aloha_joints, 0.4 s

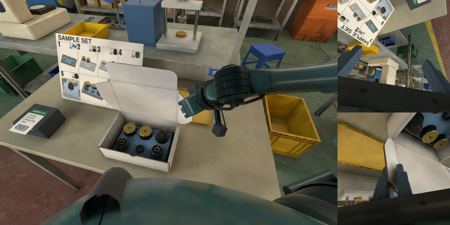R joints 82 63 -92 139 -130 72 -113, 408 -179 187, 54 15 -83, -27 96 0, 12. L joints 119 46 -89 94 -103 93 -119, 562 263 456, 60 18 -78, -27 96 1, 110. Torso joints 444. Base. Head -17 49. Camera 104 -24 549, 63 -20 -75, -30 -96 0
[2.072, 0.801, -1.551, 1.645, -1.806, 1.618, -2.076, 1.00, 1.440, 1.101, -1.602, 2.433, -2.269, 1.254, -1.970, 0.11, 0.444, 0.000, 0.000, 0.000, -0.301, 0.849]

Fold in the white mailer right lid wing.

[2.067, 0.805, -1.553, 1.651, -1.810, 1.613, -2.072, 1.00, 1.442, 0.914, -1.598, 2.406, -2.279, 1.506, -1.621, 0.10, 0.447, 0.000, 0.000, 0.000, -0.301, 0.849]
